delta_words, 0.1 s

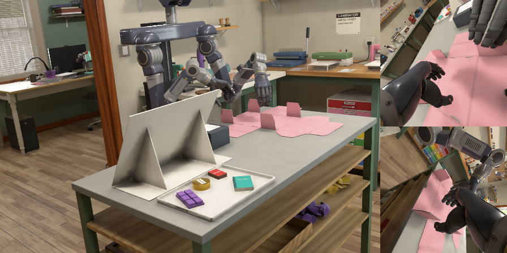R 132 427 1931, 32 91 -26, 75 -7 66, 59, tips 15 11 124, 21 85 126, 4 86 125, -12 87 122, -27 92 108. L 312 452 1965, -1 100 -5, 2 5 100, 60, tips 15 -12 124, 21 -88 125, 4 -86 125, -13 -87 122, -28 -92 108. Base. Camera 1385, -2 27 96, 100 9 0

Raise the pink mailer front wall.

R left 1 down 10 near 1 tipnear 8 ccw 4 tipright 3 close 19t500511500i500489500m500488500r500489500l500486501 L left 1 down 26 near 37 tipaway 2 ccw 8 tipright 1 close 14t500496500i500512500m500509500r500511500l500511501 B500500500
